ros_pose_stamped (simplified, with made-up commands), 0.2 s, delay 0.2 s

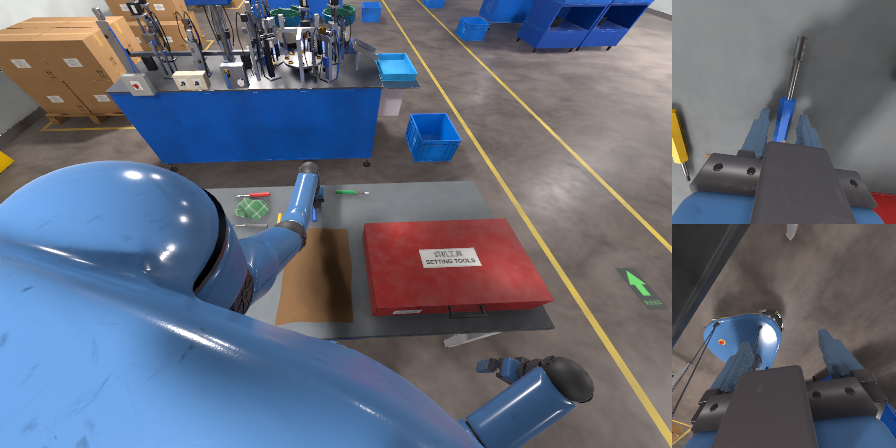R 342 -353 838, 0 0 -100, 0 -100 0, 94. L 579 461 815, 0 0 -100, 59 -81 0, 40. Base. Head 32 55. Camera 91 38 1610, 49 30 -82, 53 -85 0
right_pose: {position: {x: 0.3419, y: -0.3529, z: 0.8376}, orientation: {x: -1.000, y: 0.000, z: 0.000, w: 0.000}}
right_gripper: {position: 0.0940}
left_pose: {position: {x: 0.5791, y: 0.4607, z: 0.8150}, orientation: {x: -0.950, y: -0.312, z: -0.001, w: 0.001}}
left_gripper: {position: 0.0400}
base: {forward: 0.0000, left: 0.0000, turn_left: 0.000}
head: {pan: 0.560, tilt: 0.960}

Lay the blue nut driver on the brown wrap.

left_pose: {position: {x: 0.5793, y: 0.4606, z: 0.8103}, orientation: {x: -0.950, y: -0.312, z: -0.001, w: 0.001}}
base: {forward: -0.0001, left: -0.0001, turn_left: -0.001}
